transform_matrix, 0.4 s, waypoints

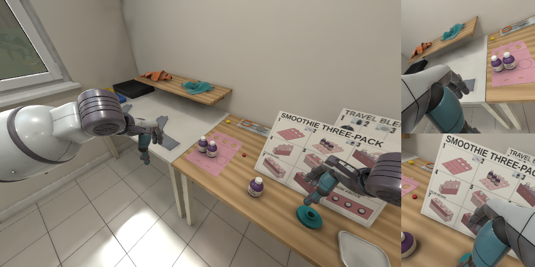R 565 -320 121, 1 26 -97, 88 -46 -12, 84, tips 21 6 153, 30 110 155, 6 110 155. L 599 253 195, 0 0 -100, -100 0 0, 84, tips 21 -6 154, 30 -110 154, 6 -110 154. Base. Head 9 38. Camera 234 13 582, 78 12 -61, 15 -99 0
right matrix: 0.477 0.879 0.005 0.565 0.848 -0.462 0.260 -0.320 0.231 -0.119 -0.966 0.121; gripper: 0.084; thumb: 0.021 0.006 0.153; index: 0.030 0.110 0.155; middle: 0.006 0.110 0.155
left matrix: -0.002 -1.000 0.001 0.599 -1.000 0.002 0.003 0.253 -0.003 -0.001 -1.000 0.195; gripper: 0.084; thumb: 0.021 -0.006 0.154; index: 0.030 -0.110 0.154; middle: 0.006 -0.110 0.154
base: 0.000 0.000 0.000
head: 0.152 0.661

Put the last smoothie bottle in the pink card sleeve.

right matrix: 0.061 0.998 -0.018 0.600 0.996 -0.059 0.066 -0.179 0.065 -0.022 -0.998 0.137; gripper: 0.085
left matrix: -0.002 -1.000 0.002 0.599 -1.000 0.002 0.002 0.253 -0.002 -0.002 -1.000 0.196; gripper: 0.085; thumb: 0.022 -0.005 0.154; index: 0.030 -0.110 0.155; middle: 0.006 -0.111 0.154
head: 0.149 0.661
